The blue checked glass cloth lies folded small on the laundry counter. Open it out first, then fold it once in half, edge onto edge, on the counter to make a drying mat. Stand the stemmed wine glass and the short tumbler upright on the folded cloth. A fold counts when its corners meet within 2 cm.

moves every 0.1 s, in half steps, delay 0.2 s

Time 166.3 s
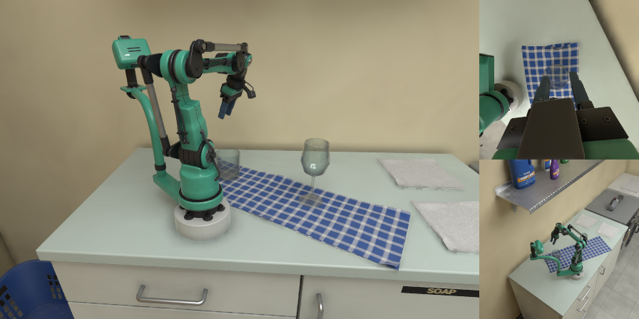C526 R484574467467593518548500588032

hold
hold
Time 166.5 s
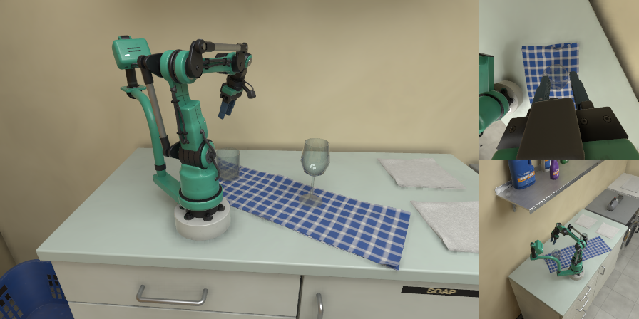C526 R484574467467593518548500588032

done
